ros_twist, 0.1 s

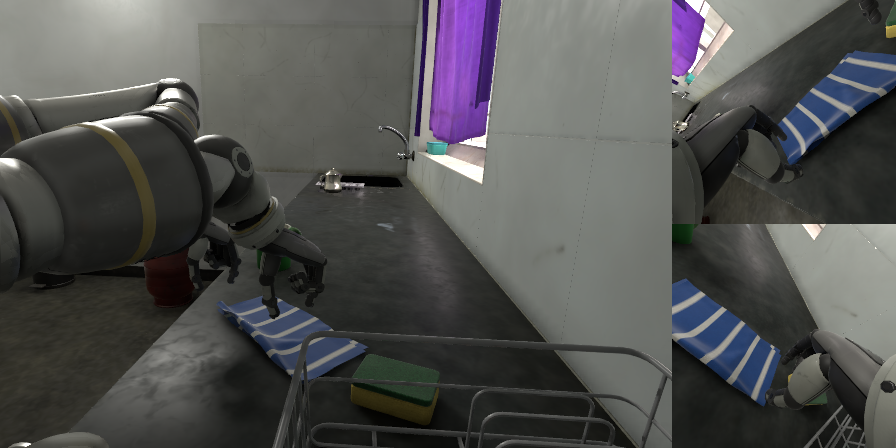R 717 94 917, 0 0 -100, 74 67 1, 25, tips 12 13 104, 13 65 105, 5 37 62, -8 34 55, -18 33 50. L 571 216 893, 0 0 -100, -74 -67 0, 24, tips 13 -13 105, 13 -65 105, 5 -36 63, -9 -34 56, -18 -33 50. Camera 799 -380 1141, -6 97 -24, 100 7 2

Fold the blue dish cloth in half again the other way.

right_twist: {linear: {x: 0.000, y: 0.000, z: 0.000}, angular: {x: 0.00, y: 0.00, z: 0.00}}
right_gripper: {position: 0.025}
right_thumb: {thumb_x: 0.000, thumb_y: 0.000, thumb_z: 0.000}
right_index: {index_x: 0.000, index_y: 0.000, index_z: 0.000}
right_middle: {middle_x: 0.000, middle_y: 0.000, middle_z: 0.000}
right_ring: {ring_x: 0.000, ring_y: 0.000, ring_z: 0.000}
right_little: {little_x: 0.000, little_y: 0.000, little_z: 0.000}
left_twist: {linear: {x: -0.006, y: 0.003, z: 0.010}, angular: {x: 0.00, y: 0.00, z: 0.00}}
left_gripper: {position: 0.025}
left_thumb: {thumb_x: 0.000, thumb_y: 0.000, thumb_z: 0.000}
left_index: {index_x: 0.000, index_y: 0.000, index_z: 0.000}
left_middle: {middle_x: 0.000, middle_y: 0.000, middle_z: 0.000}
left_ring: {ring_x: 0.000, ring_y: 0.000, ring_z: 0.000}
left_little: {little_x: 0.000, little_y: 0.000, little_z: 0.000}
